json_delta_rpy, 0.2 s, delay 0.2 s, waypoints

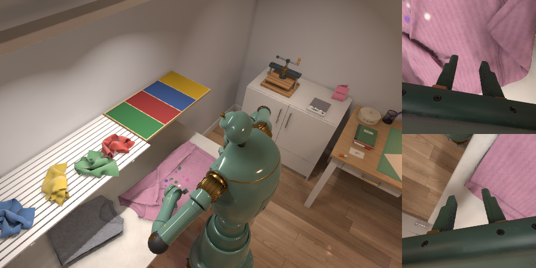R 236 -251 844, 0 0 -100, 69 72 0, 42. L 299 246 857, 25 -13 -96, -78 56 -28, 37. Base. Camera -282 897 2302, 38 -60 -70, -80 -60 8

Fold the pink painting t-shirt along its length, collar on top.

{"right": {"position": {"x": 0.5, "y": 0.2, "z": 0.4}, "rotation": {"roll": 0.5, "pitch": 0.0, "yaw": -0.6}}, "left": {"position": {"x": -21.7, "y": -23.3, "z": -22.3}, "rotation": {"roll": 4.5, "pitch": 10.5, "yaw": 9.2}}, "base": {"forward": 0.2, "left": -0.2, "turn_left": 0.0}}
